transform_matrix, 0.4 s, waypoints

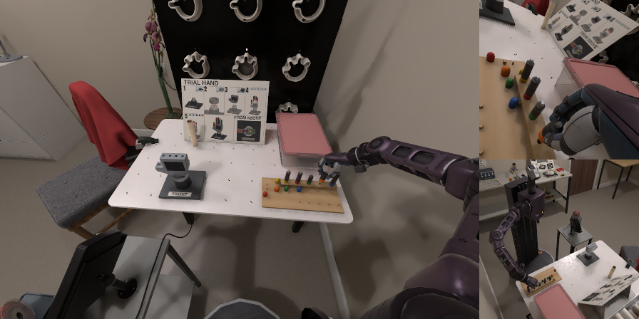R 473 -436 88, -7 16 -99, 92 40 0, 14, tips 13 25 105, 20 52 105, 6 51 106, -8 34 52, -17 32 47. Base. Head -14 46. Camera 129 -23 613, 68 -16 -72, -24 -97 0
matrix: -0.392 0.917 -0.069 0.473 0.904 0.398 0.157 -0.436 0.171 -0.001 -0.985 0.088; gripper: 0.014; thumb: 0.013 0.025 0.105; index: 0.020 0.052 0.105; middle: 0.006 0.051 0.106; ring: -0.008 0.034 0.052; little: -0.017 0.032 0.047
base: 0.000 0.000 0.000
head: -0.239 0.800

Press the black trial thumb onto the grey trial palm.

matrix: -0.355 0.933 -0.062 0.473 0.919 0.361 0.159 -0.376 0.170 -0.001 -0.985 0.158; gripper: 0.000; thumb: 0.014 0.039 0.101; index: 0.019 0.047 0.104; middle: 0.005 0.043 0.102; ring: -0.008 0.034 0.049; little: -0.017 0.032 0.045
